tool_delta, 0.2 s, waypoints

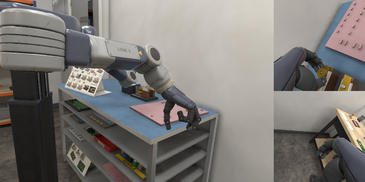R 143 253 554, 1 100 0, 100 -1 -3, 49, tips 15 14 125, 24 79 126, 6 78 125, -10 40 66, -21 40 60. L 136 316 1421, 1 100 1, -100 1 -7, 17, tips 16 -31 124, 24 -65 125, 6 -63 124, -10 -40 60, -21 -40 55. Base. Camera 428, 1 25 97, 100 -4 0

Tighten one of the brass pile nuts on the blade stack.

R500499500500500500501t500500500m500499500r500500500l499500499 L499501500501501548485t501481494i498511497m499508497r500500497l500499497 B500500500
